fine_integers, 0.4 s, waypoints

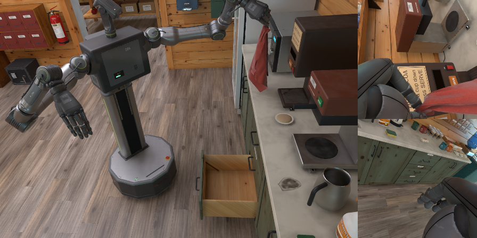R 568 -451 1247, 0 0 -100, 100 0 0, 114, tips 18 -13 147, 25 124 148, 5 125 149, -15 125 145, -33 123 122. L 671 665 1376, 22 68 -70, -95 30 0, 0, tips 15 -44 149, 20 -61 149, 7 -53 75, -12 -51 66, -26 -50 61. Camera 1554 -623 1947, -64 44 -63, 63 77 -10
56763,-45053,124661,-22209,-22203,46,11420,1774,-1265,14698,2509,12408,14843,469,12465,14913,-1493,12508,14473,-3344,12295,12239,67055,66524,137567,-14323,19608,6048,0,1541,-4442,14860,1977,-6085,14939,742,-5340,7473,-1201,-5085,6638,-2623,-4982,6052

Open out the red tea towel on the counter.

56775,-45052,124653,-22220,-22199,35,11420,1774,-1264,14699,2510,12407,14843,469,12464,14914,-1493,12507,14473,-3344,12294,12240,67059,66511,137578,-14323,19610,6048,0,1857,-6105,14368,2248,-4598,14393,742,-5268,7511,-1215,-5108,6595,-2540,-4899,6122
